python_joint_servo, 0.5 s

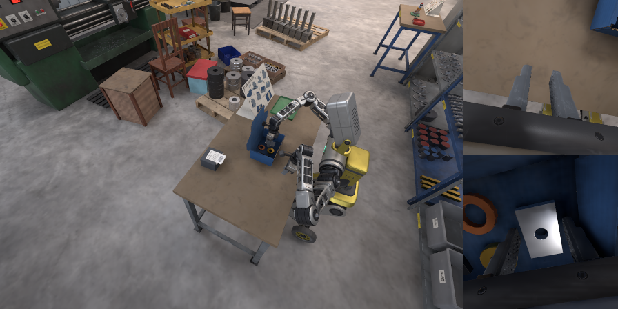R joints 111 18 -110 91 110 -77 66, 451 -46 17, 0 0 -100, 0 -100 0, 55. L joints 141 71 -96 137 120 -101 68, 276 244 164, 24 0 -97, 0 -100 0, 24. Torso joints 232. Base. Camera 279 917 1081, 27 -54 -79, -88 -47 2
right.servo_j([1.937, 0.320, -1.921, 1.585, 1.923, -1.349, 1.161])
right.gripper.move(0.055)
left.servo_j([2.464, 1.240, -1.672, 2.387, 2.094, -1.766, 1.190])
left.gripper.move(0.024)
torso.move(0.232)
base.move(0.000, 0.000, 0.000)

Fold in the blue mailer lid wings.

right.servo_j([2.021, 0.325, -1.838, 1.536, 2.002, -1.482, 1.130])
